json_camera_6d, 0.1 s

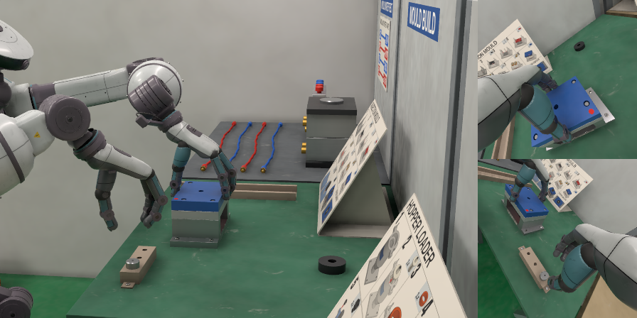R -219 120 1347, 1 97 26, 92 -11 37, 49, tips 21 23 153, 34 92 154, 9 92 155. L -91 76 1611, 2 97 25, -99 -2 13, 104, tips 21 4 154, 34 -121 155, 9 -121 155. Camera 1381, -1 -97 -25
{"right": {"position": [-0.219, 0.120, 1.347], "rotation": [-0.384, -0.234, 0.893, 0.923, -0.109, 0.369], "gripper": 0.049, "thumb": [0.021, 0.023, 0.153], "index": [0.034, 0.092, 0.154], "middle": [0.009, 0.092, 0.155]}, "left": {"position": [-0.091, 0.076, 1.611], "rotation": [-0.127, 0.253, -0.959, -0.992, -0.017, 0.127], "gripper": 0.104, "thumb": [0.021, 0.004, 0.154], "index": [0.034, -0.121, 0.155], "middle": [0.009, -0.121, 0.155]}}

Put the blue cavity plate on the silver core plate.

{"right": {"position": [-0.219, 0.121, 1.347], "rotation": [-0.384, -0.234, 0.893, 0.923, -0.109, 0.369], "gripper": 0.047, "thumb": [0.021, 0.025, 0.153], "index": [0.034, 0.091, 0.155], "middle": [0.009, 0.090, 0.155]}, "left": {"position": [-0.092, 0.074, 1.611], "rotation": [-0.129, 0.251, -0.959, -0.992, -0.020, 0.128], "gripper": 0.089, "thumb": [0.022, -0.020, 0.156], "index": [0.033, -0.109, 0.157], "middle": [0.009, -0.109, 0.155]}}
